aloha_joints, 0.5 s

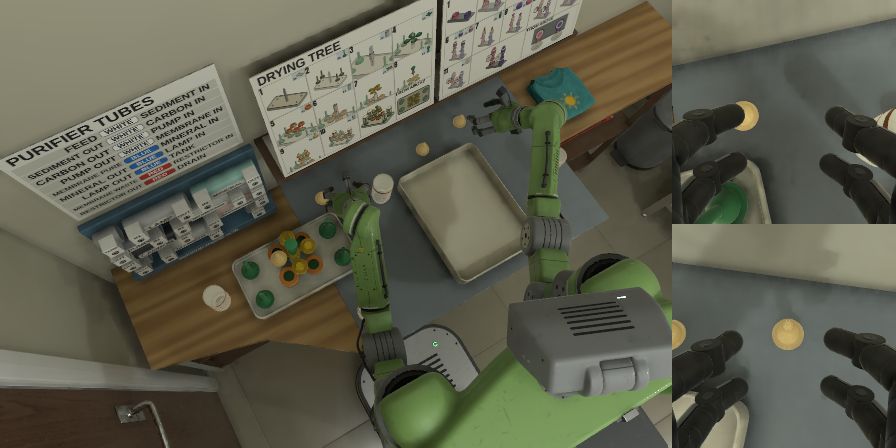R joints 34 7 62 36 55 -91 72, 644 -444 116, 62 13 -78, 20 -98 0, 52, tips 18 -34 147, 18 34 146, -18 33 146, -18 -34 147. L joints -18 -11 61 69 28 -98 122, 614 35 137, 59 -16 -79, -26 -97 0, 52, tips 18 34 147, 18 -34 147, -18 -34 146, -18 34 146. Torso joints 739. Base. Camera 159 299 1397, 29 -15 -95, -47 -88 -1
[-0.309, -0.195, 1.067, 1.206, 0.489, -1.704, 2.132, 0.41, 0.018, 0.034, 0.147, 0.018, -0.034, 0.147, -0.018, -0.034, 0.146, -0.018, 0.034, 0.146, 0.598, 0.120, 1.079, 0.624, 0.959, -1.596, 1.253, 0.41, 0.018, -0.034, 0.147, 0.018, 0.034, 0.146, -0.018, 0.033, 0.146, -0.018, -0.034, 0.147, 0.739, 0.000, 0.000, 0.000]

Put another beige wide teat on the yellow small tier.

[-0.268, 0.150, 0.898, 0.852, 0.391, -1.660, 2.287, 0.41, 0.018, 0.034, 0.147, 0.018, -0.034, 0.147, -0.018, -0.034, 0.146, -0.018, 0.034, 0.146, 0.232, 0.139, 1.111, 0.534, 0.585, -1.577, 1.773, 0.41, 0.018, -0.034, 0.147, 0.018, 0.034, 0.146, -0.018, 0.033, 0.146, -0.018, -0.034, 0.146, 0.739, 0.000, 0.000, 0.000]
